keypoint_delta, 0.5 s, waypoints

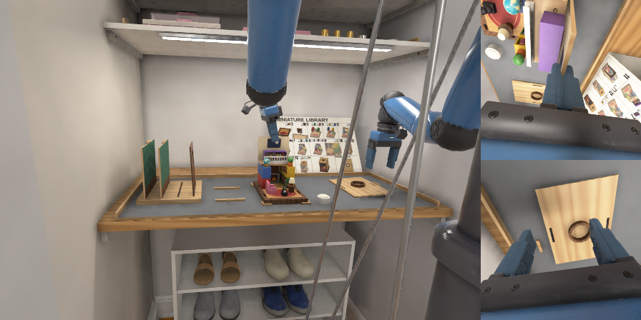R 514 208 896, -1 100 8, -99 0 -15, 76. L 134 129 964, 26 96 4, -13 -1 99, 4. Base. Camera 328, 1 22 98, 100 -2 0

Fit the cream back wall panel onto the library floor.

R500500500496500499504500501 L500504499500499497499499506 B500500500
